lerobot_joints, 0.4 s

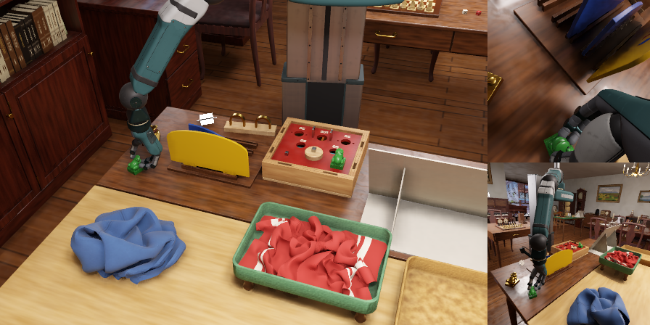R joints 62 102 42 36 -145, 308 -530 35, -7 -60 -80, 10 79 -60, 19, tips 15 27 124, 21 60 125, 4 63 125. Torso joints 936. Base. Camera 1458 5 972, -77 -15 -62, -15 99 -5
{"j1.pos": 61.8, "j2.pos": 101.9, "j3.pos": 41.7, "j4.pos": 36.3, "j5.pos": -144.7, "grip.pos": 20, "thumb_x.pos": 15.0, "thumb_y.pos": 27.2, "thumb_z.pos": 124.2, "index_x.pos": 21.1, "index_y.pos": 59.7, "index_z.pos": 124.9, "middle_x.pos": 4.2, "middle_y.pos": 62.6, "middle_z.pos": 124.6, "t1.pos": 936.2, "forward.pos": 0.0, "left.pos": 0.0, "turn_left.pos": 0.0}

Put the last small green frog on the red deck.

{"j1.pos": 60.9, "j2.pos": 107.6, "j3.pos": 29.3, "j4.pos": 42.9, "j5.pos": -117.1, "grip.pos": 4, "thumb_x.pos": 16.1, "thumb_y.pos": 37.3, "thumb_z.pos": 122.0, "index_x.pos": 20.2, "index_y.pos": 54.1, "index_z.pos": 123.0, "middle_x.pos": 4.2, "middle_y.pos": 60.6, "middle_z.pos": 124.0, "t1.pos": 936.0, "forward.pos": 0.1, "left.pos": 0.0, "turn_left.pos": 0.0}
